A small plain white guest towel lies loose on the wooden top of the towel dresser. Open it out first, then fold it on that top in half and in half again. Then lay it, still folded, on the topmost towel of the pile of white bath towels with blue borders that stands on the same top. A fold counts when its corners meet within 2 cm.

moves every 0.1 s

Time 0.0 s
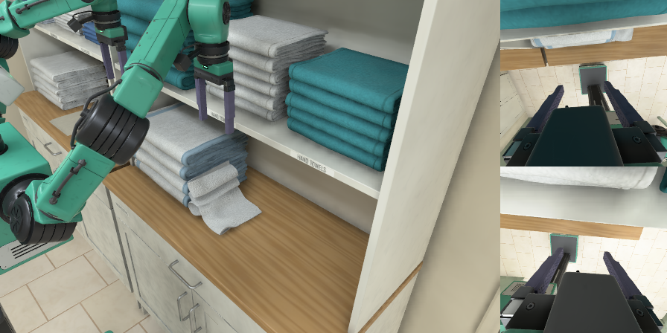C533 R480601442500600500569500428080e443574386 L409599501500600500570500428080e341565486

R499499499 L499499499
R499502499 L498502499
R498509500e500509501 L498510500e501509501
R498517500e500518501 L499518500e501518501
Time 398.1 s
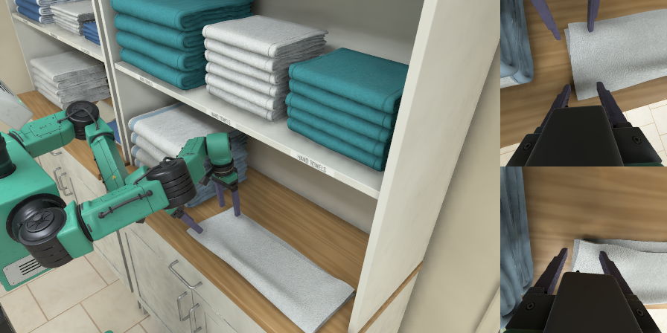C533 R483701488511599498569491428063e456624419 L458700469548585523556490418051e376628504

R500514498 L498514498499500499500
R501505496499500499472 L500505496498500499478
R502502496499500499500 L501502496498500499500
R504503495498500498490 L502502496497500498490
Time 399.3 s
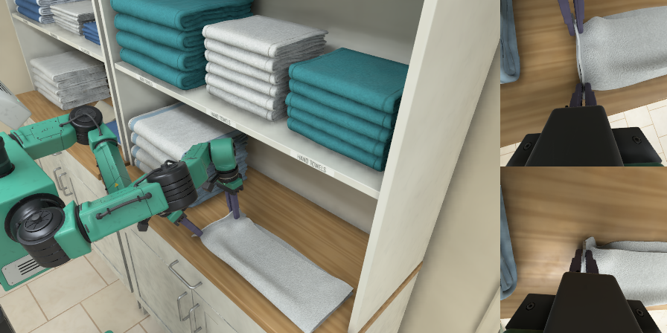C533 R487701483511599498569491429007e457624416 L461701464549584524556491418005e380630500

R502503499505500504500 L499501498504501504500
hold
L498501500500500502500
R501503501
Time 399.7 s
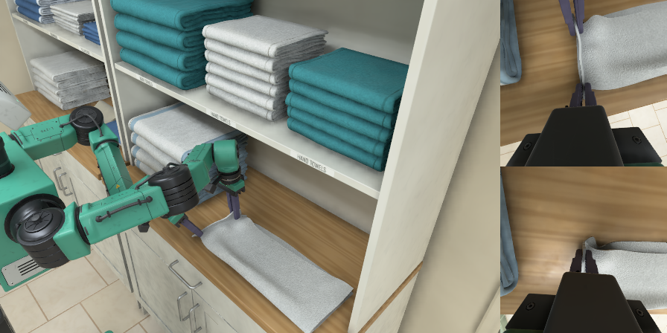C533 R487701483509600501569494428007e458624414 L461701464547584526556495417005e382630498

hold
hold
R501502501
R500497501503500500500 L498496500
R499491502506500501500 L497490500499500500500
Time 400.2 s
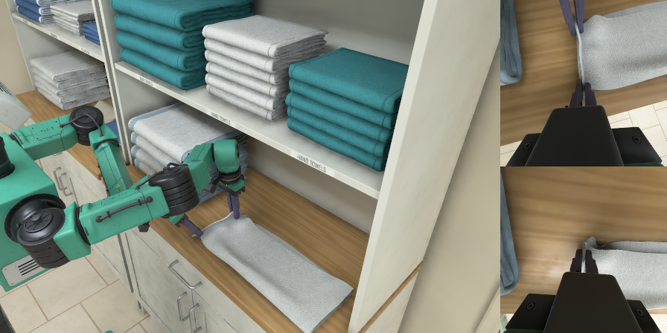C533 R487701483508600502569495428006e459624413 L461701464547584526556495417005e382629498

R497485502508500500490 L496485500497500499500
R495481501509500498500 L494482501495501497500
R493478502510500496500 L492479501493501495500
R492477502510500495500 L491478502491501495500
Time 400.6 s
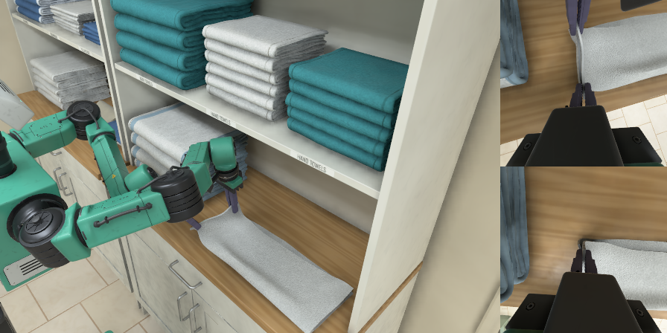C533 R486694484511598514570503428004e461620404 L460694465551584521555487418005e377627503

R492476503510500495500e502488478 L491478503490502494500e476495519
R493477503511500494500e501489479 L492479502490502493500
R495485502 L494486501493501495500
hold
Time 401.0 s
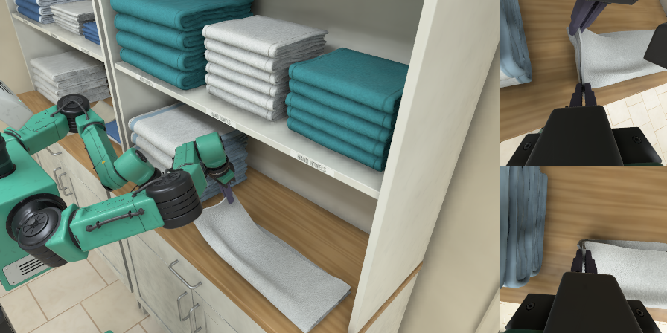C533 R483686485517595527570507429004e462616396 L457686466558581509551472419005e368626510

R500498500501500500500 L499499500
hold
hold
hold
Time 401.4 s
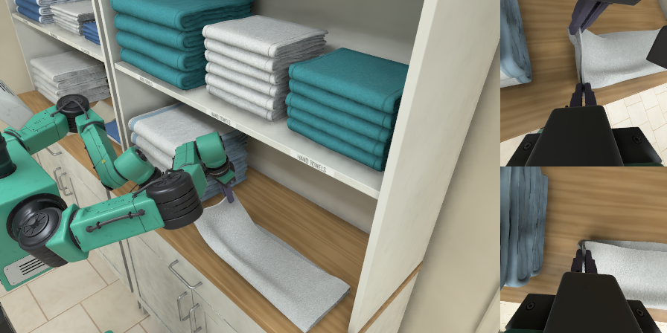C533 R483686485517595527570508429004e462616395 L457686466558581508552471419005e368626510

hold
R498500501500500500519
R498501501499500499540
R498502501498500499540
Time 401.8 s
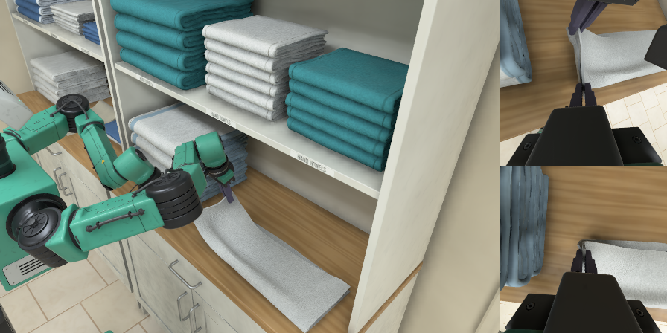C533 R483686485518595527570507429014e462616396 L457686466558581509552471419005e368626510

R498502501498500500540
R498501501498500500527
R498501501498500499500
hold
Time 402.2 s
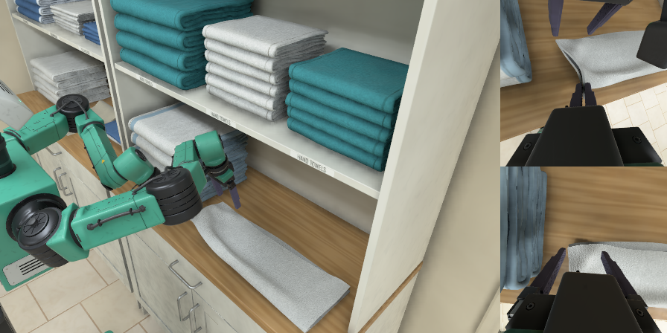C533 R482687486518595524570504429070e461616398 L457686466558581508551471419005e368626510

hold
hold
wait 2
R494501500495496502500
R490502501490492505497
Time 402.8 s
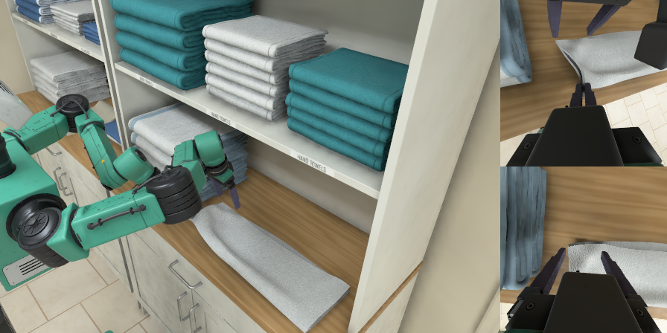C533 R482687486517596521572503430070e461616400 L457686465558581508552471419005e368626510

R487503502488490506500
R487503502488490506500
R489505501490491505500
R491509501492493504500
